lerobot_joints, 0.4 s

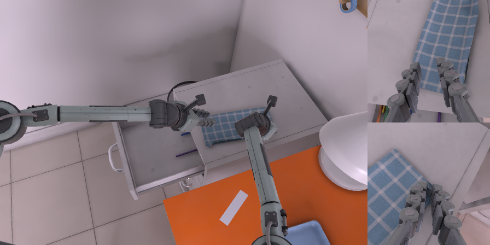R joints 97 22 -113 52 -110 56 66, 863 -258 157, 61 -26 -75, -39 -92 0, 8. L joints 109 12 -121 74 -93 32 42, 773 -59 199, 61 -35 -71, -50 -87 0, 24. Torso joints 159. Camera 296 -208 962, 48 24 -85, 43 -90 -1
{"right_j1.pos": 97.3, "right_j2.pos": 22.0, "right_j3.pos": -113.1, "right_j4.pos": 52.4, "right_j5.pos": -110.2, "right_j6.pos": 55.6, "right_j7.pos": 65.8, "right_grip.pos": 7, "left_j1.pos": 109.3, "left_j2.pos": 12.2, "left_j3.pos": -121.2, "left_j4.pos": 73.8, "left_j5.pos": -92.9, "left_j6.pos": 31.8, "left_j7.pos": 41.9, "left_grip.pos": 20, "t1.pos": 159.1}

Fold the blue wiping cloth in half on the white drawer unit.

{"right_j1.pos": 95.0, "right_j2.pos": 21.4, "right_j3.pos": -113.8, "right_j4.pos": 49.4, "right_j5.pos": -112.2, "right_j6.pos": 53.5, "right_j7.pos": 67.7, "right_grip.pos": 8, "left_j1.pos": 109.3, "left_j2.pos": 12.2, "left_j3.pos": -121.2, "left_j4.pos": 73.8, "left_j5.pos": -92.9, "left_j6.pos": 31.8, "left_j7.pos": 42.0, "left_grip.pos": 20, "t1.pos": 159.1}
